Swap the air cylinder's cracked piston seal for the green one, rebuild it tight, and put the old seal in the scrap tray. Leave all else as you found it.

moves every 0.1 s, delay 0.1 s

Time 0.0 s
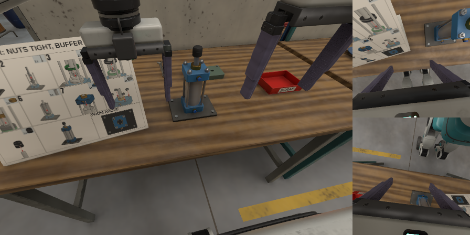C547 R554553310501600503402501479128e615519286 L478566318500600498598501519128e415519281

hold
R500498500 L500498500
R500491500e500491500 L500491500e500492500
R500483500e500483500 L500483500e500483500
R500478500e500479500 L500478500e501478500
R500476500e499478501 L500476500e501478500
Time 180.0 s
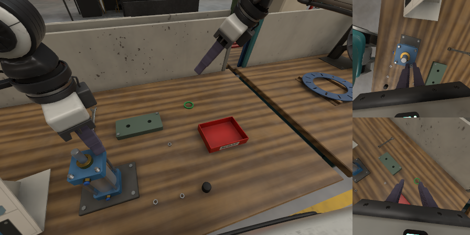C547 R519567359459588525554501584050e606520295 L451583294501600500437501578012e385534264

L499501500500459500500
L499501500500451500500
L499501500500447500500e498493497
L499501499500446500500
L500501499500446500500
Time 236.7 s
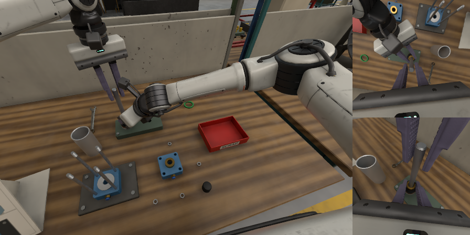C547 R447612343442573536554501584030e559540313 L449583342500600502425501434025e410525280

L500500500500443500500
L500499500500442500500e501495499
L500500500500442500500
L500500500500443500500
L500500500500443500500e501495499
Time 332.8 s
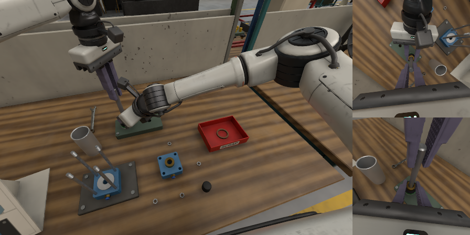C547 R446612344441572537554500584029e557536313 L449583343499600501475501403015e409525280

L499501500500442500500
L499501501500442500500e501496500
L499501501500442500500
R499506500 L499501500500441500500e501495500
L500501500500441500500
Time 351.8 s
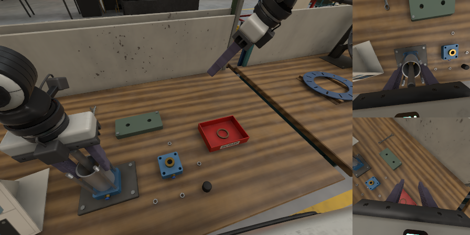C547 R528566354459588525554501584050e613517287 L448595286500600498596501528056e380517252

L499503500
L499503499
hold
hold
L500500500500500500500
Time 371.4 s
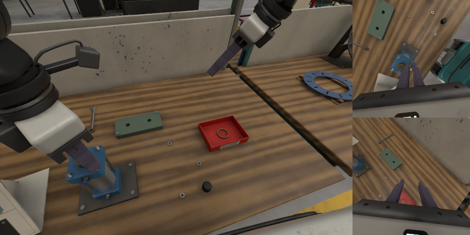C547 R528566354459588525554501584050e613517287 L457577280498600500580501440012e385512256

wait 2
L500502500
L499504500
L499506500
L500506500
L501505500
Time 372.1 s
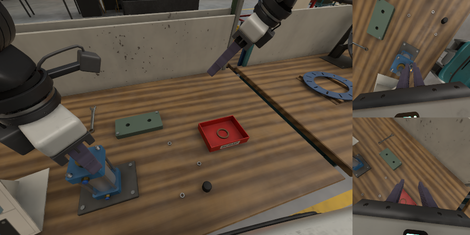C547 R528566354459588525554501584050e613516287 L456579280499600500580501440012e384513256

L501503500
L500502500
hold
hold
hold
L500501500
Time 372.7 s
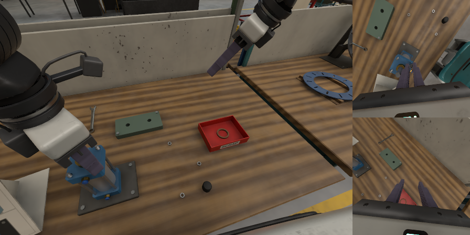C547 R528566354459588525554501584050e613516287 L456581280499600500580501440012e384514256

L500502500500501500500
L500503500500511500500
L501502500500523500500
L501502500500534500500
L501502500500542500500e498507502
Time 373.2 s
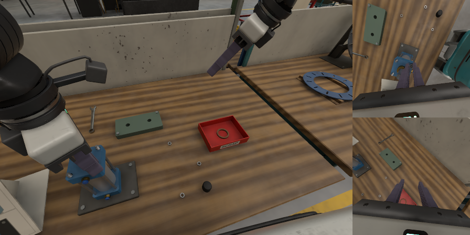C547 R528566354459588525554501584050e613517287 L456581280498600500563501423012e384515257

L500502500500545500500
L500502500499545500500
L500502500499545500500
L500502500500544500500e499507502
L500502500500538500500
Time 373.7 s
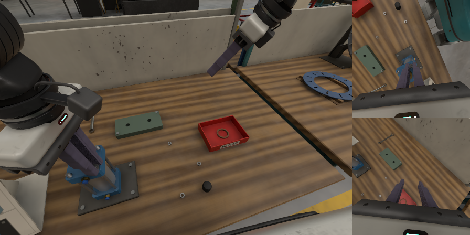C547 R528565354459588525554501584050e613516287 L455581280498600501484501401012e384520259

L500502500500529500514
L500502500500517500509
hold
hold
L500500500500497500500
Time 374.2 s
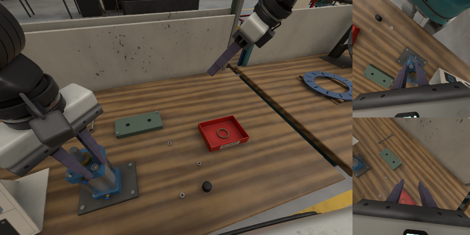C547 R528565354459588525554501584050e613516287 L455581280499600501450501413026e384522259

L500497500500485500500
L500494500500471500500
L501493501500458500500e500487496
L500493501500448500500e501485495
L500496500500444500500e499487494
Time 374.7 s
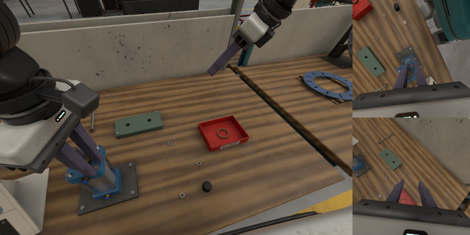C547 R528565354459588525554501584050e613517287 L456579280498600501500501400021e384519258

L500499500500443500500e500487494
L500499500500443500500
L500499500500443500500
L500500500500443499500
L500500500500443500500e501488494
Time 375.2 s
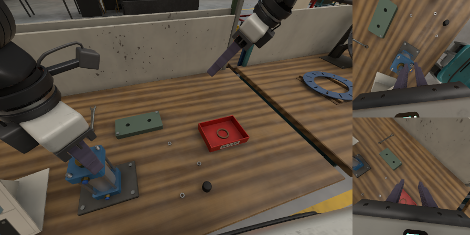C547 R528566354459588525554501584050e613517287 L456578281499600499589501454021e385512256

L500500499500444500500
L501500500500444500500
L500502500500443500500e503487494
L500504501500444500500
L500505500500453500500
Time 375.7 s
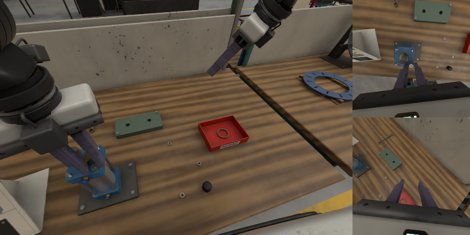C547 R528565354459588525554501584050e613516287 L456579282500600499582501557021e386506253

L500505500500464499479
L500504500500480499500
L500501500500494500500
hold
hold
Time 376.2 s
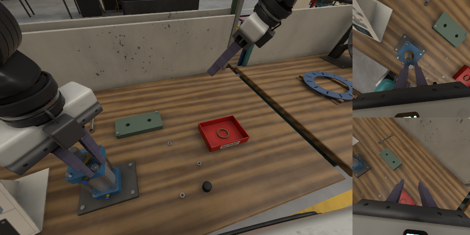C547 R528565354459588525554501584050e613516287 L456580282501600499549501587021e387503252

hold
hold
hold
L501500501500502500500
L501500500501513500500e499500500
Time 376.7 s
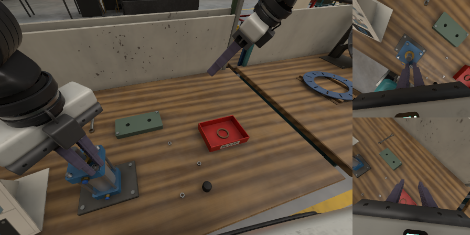C547 R528565354459588525554501584050e613516287 L456580282501600498550501587012e387503252

L501500500501527499500
L501500500500539500500
L501501500500548500500e497510504
L501501500500552500500
L501501499500552500500
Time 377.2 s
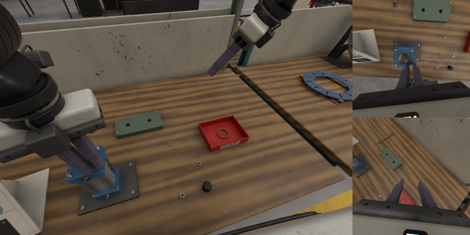C547 R528566354459588525554501584050e613516287 L456581282500600499593501537012e386507253

L500501499499552500500e497510504
L500501499499552500500
L500501499500552500500
L500501500500552500500e498510504
L500501500500552500500
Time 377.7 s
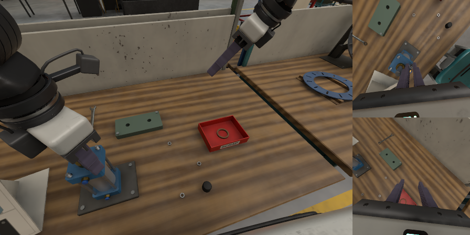C547 R528566354459588525554501584050e613516287 L457581280499600500581501442012e384513256

L500501500500552500500
L500501500500552500500e500509504
L499500500500552500500
L499501500500552500500
L499501500500552501500e500508504
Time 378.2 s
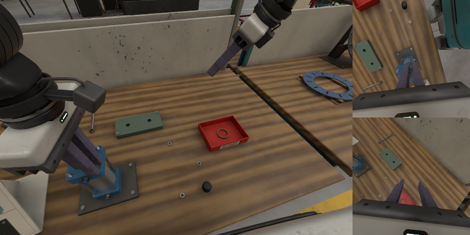C547 R528566354459588525554501584050e613517287 L456581280499600501495500400012e384518258

L499501501500552501500
L499501501500551500500
L499501501500543500500
L499501501500533500515e500504501
L499501501500519500509
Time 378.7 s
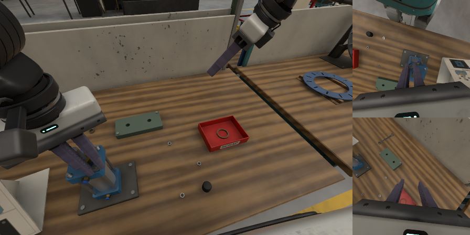C547 R528566354459588525554501584050e613517287 L455581280500600501419500442012e384524260

hold
hold
hold
hold
L501499500501497500500
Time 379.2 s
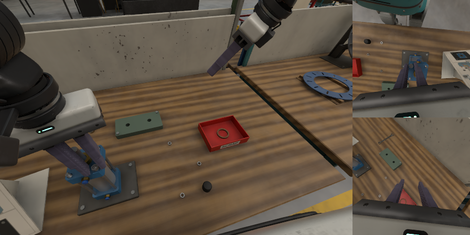C547 R528565354459588525554501584050e613516287 L455581280500600501413500451021e384524260

L501498500500486500500
L500496500500473500500
L500495500500460500500
L500494500500451500500e500486495
L500495500500447500500e500485494
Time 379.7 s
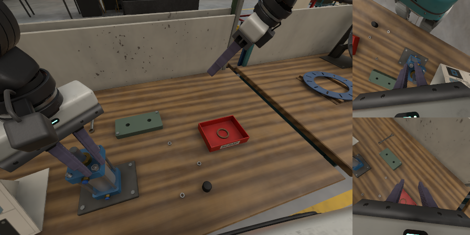C547 R528565354459588525554501584050e613516287 L455579280499600501446500416021e384522259

L500497500500446500500e500488495
L500500500500447500500
L500500500500447500500
L500500500500447500500e501489495
L500500500500446500500
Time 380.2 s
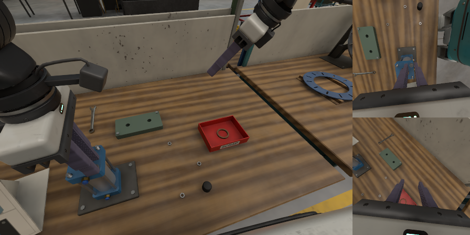C547 R528566354459588525554501584050e613516287 L456578280498600500544501410021e384516257

L500500500500446500500
L500500500500447500500e501489495
L500500500500447500500
L500500500500447500500e502487494
L500500500500447499500
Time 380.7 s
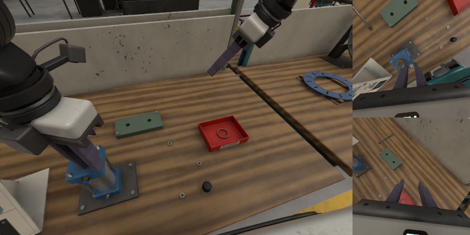C547 R528565354459588525554501584050e613516287 L456578281499600499600501491021e385509254

L500500500500446499500
L500500500500446500500e503488494
L500501500500447500500
L500503500500447500500
L500505500500448500500e505488496
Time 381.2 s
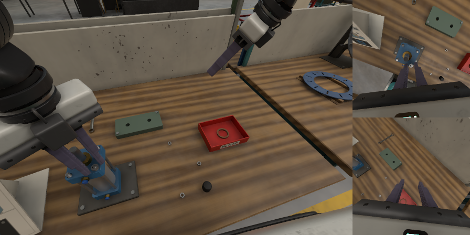C547 R528565354459588525554501584050e613516287 L456579282501600499559500581021e387503251

L500506500500456500500e505488496
L500505500500466500479e503492497
L500502500500481500500
hold
L500500500
